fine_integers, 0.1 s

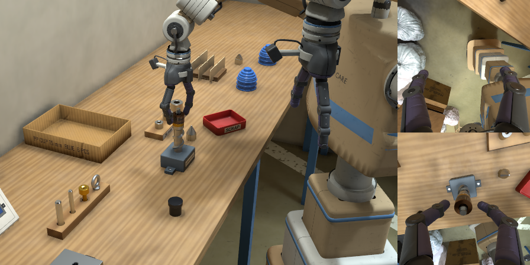R 462 -117 150, 0 0 -100, -69 -72 0, 50, tips 0 -34 146, 0 33 147. L 279 300 345, 0 0 -100, 0 -100 0, 126, tips 0 75 146, 0 -74 147. Base. Camera 595 1052 753, -14 -86 -49, -99 15 3
46169,-11728,14991,-29154,11665,7,5020,0,-3362,14635,0,3318,14677,27935,30027,34482,31395,20,-23,12610,0,7457,14601,0,-7403,14656,0,0,0

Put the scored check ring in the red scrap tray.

46156,-11741,14991,-29154,11662,10,3943,0,-2762,14635,0,2818,14677,27915,30031,34485,31404,21,-7,12610,0,7457,14601,0,-7404,14656,-1,-1,1
